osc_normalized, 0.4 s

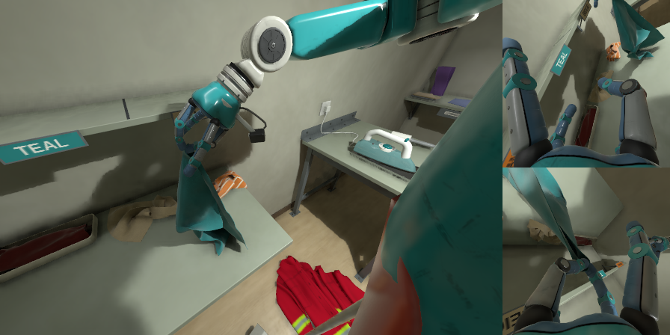R 414 -166 1122, 29 66 -69, 28 63 72, 0, tips 0 -4 121, 75 0 122, 0 4 121, -75 0 122. L 454 186 1120, 47 -83 -31, -87 -49 0, 50, tips 0 32 123, 96 0 108, 0 -31 124, -96 0 109. Base. Head -45 38. Camera 137 -61 1284, 56 -56 -62, -71 -71 0

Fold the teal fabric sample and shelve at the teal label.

[0.071, 0.101, 0.227, -0.046, 0.014, -0.080, 1.00, 0.000, 0.000, 0.000, 0.000, 0.000, 0.000, 0.000, 0.000, 0.000, 0.000, 0.000, 0.000, 0.000, 0.000, 0.000, 0.000, 0.000, 0.000, 0.21, 0.000, 0.000, 0.000, 0.000, 0.000, 0.000, 0.000, 0.000, 0.000, 0.000, 0.000, 0.000, 0.000, 0.000, 0.000, 0.000, 0.000]
